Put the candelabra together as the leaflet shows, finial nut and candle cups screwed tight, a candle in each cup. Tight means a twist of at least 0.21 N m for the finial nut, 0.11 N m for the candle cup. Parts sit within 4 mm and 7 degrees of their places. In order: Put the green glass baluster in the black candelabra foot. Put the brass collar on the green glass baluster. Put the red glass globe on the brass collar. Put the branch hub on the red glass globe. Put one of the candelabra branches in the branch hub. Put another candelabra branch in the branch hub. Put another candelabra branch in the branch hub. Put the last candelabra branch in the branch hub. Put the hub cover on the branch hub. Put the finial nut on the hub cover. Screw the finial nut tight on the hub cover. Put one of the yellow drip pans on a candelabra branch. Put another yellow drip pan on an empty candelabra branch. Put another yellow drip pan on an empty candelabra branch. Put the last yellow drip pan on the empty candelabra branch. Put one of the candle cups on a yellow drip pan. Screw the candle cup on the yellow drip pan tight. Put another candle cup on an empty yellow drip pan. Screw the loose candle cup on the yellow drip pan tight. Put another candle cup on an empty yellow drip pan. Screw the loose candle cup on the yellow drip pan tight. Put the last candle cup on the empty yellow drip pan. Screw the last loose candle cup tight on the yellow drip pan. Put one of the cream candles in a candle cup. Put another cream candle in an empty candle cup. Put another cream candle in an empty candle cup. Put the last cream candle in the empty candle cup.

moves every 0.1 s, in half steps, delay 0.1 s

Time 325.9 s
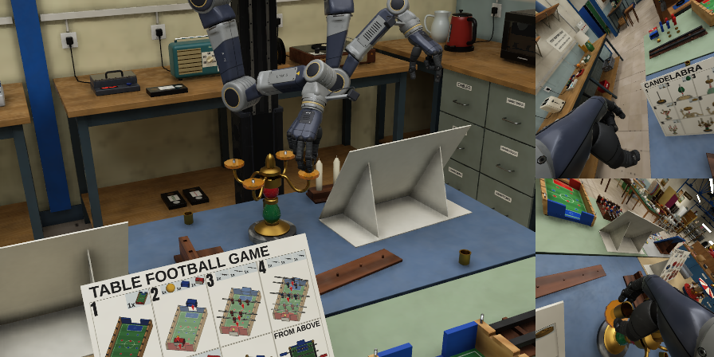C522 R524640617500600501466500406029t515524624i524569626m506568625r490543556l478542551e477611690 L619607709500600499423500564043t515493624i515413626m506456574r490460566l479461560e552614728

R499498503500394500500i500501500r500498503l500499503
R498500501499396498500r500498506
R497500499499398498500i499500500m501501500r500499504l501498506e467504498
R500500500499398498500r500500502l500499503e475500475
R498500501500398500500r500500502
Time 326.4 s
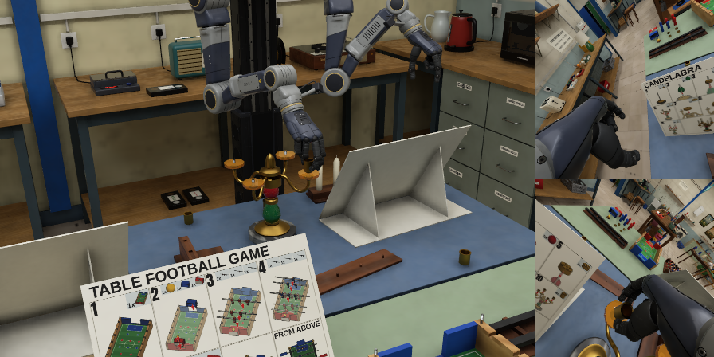C522 R523640617499600500560500420031t515523624i524570626m506569625r490541561l479540555e463615696 L619607709500600499423500564043t515493624i515413626m506456574r490460566l479461560e552614728

R496500501502394499500l500500502
R496500501502392499500r500500502
R498498501502392499500r500500502
R498498501502392499500r500500502l500500502
R498498501502392499500r500500502
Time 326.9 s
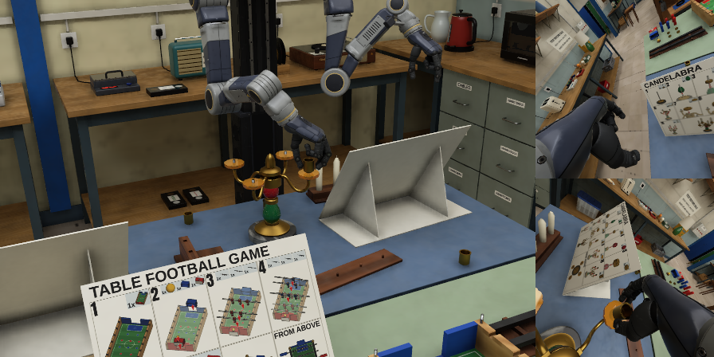C522 R523640617499600499600501507031t515523624i523569626m507570625r490541564l478540558e464611680 L619607709500600499423500564043t515493624i515413626m506456574r490460566l479461560e552614728

R498498501502402499500
R497498503502422499500t500501500r500499501l501500501
R497498503500448500500
R497496503500476500500
hold
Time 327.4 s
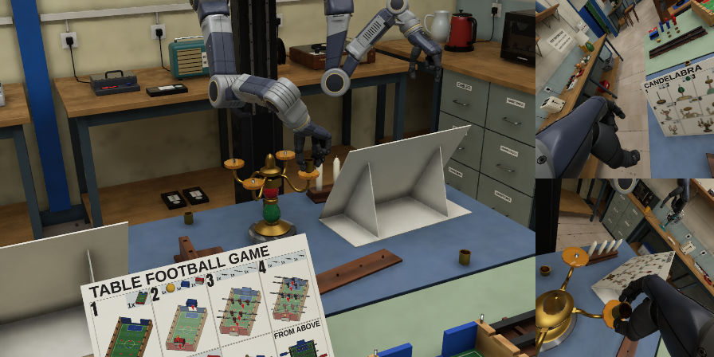C522 R523640617500600500570500571031t515524624i523569626m507570625r490540566l479539560e469601661 L619607709500600500423500564043t515493624i515413626m506456574r490460566l479461560e552614728

hold
hold
R500500500t500508500i500494500m500492500
Rt500511500m500489500
Rt499500500i500493500m500494500
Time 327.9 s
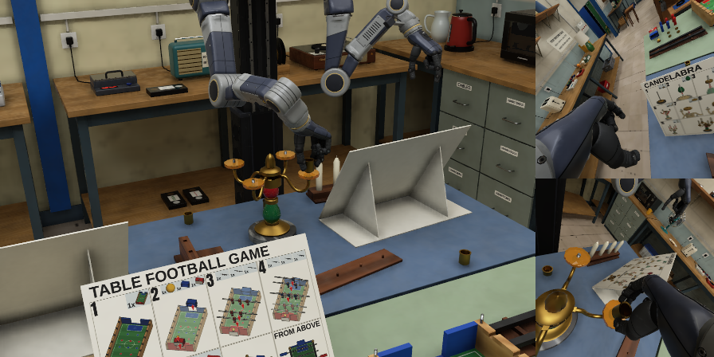C522 R523640617500600500570500571025t515526625i523566626m507566626r490540566l479539560e470601660 L619607709500600500423500564043t515493624i515413626m506456574r490460566l479461560e552614728

Rt499502499i500498499
Rt500509497i500496498m499496497l500500499
Rt501517496i499494498m499494497r500500497l500500497
Rt502521494i499492498m499492497
Rr500500497l501500497
